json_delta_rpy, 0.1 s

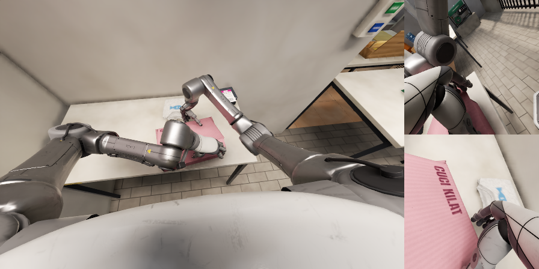R 583 -13 92, -33 -30 -90, 67 60 -44, 104, tips 9 -10 133, 25 112 135, 6 112 135, -11 113 132. L 338 -62 168, 7 1 -100, 0 100 1, 104, tips 9 10 133, 25 -111 135, 7 -112 136, -12 -113 131. Base. Camera 123 -9 723, 51 -7 -86, -13 -99 0

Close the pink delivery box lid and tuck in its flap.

{"right": {"grip": 0.99}, "left": {"position": {"x": 1.3, "y": 0.3, "z": -2.4}, "grip": 0.99}}
